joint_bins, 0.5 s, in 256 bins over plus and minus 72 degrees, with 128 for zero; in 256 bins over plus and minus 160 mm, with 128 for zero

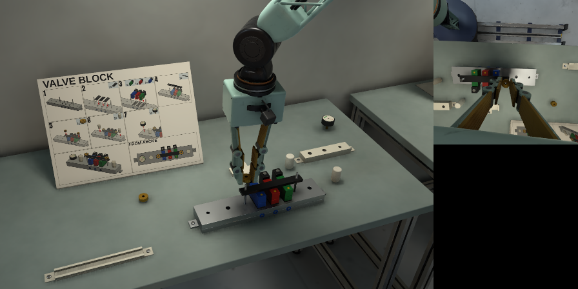R joints 39 28 112 1 39 57, 562 -431 135, 2 -1 -100, 99 -11 2, 24. Torso joints 24. Camera 928 338 823, -28 -76 -58, -94 34 1

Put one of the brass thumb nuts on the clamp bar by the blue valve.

128 129 128 127 127 129 0 128
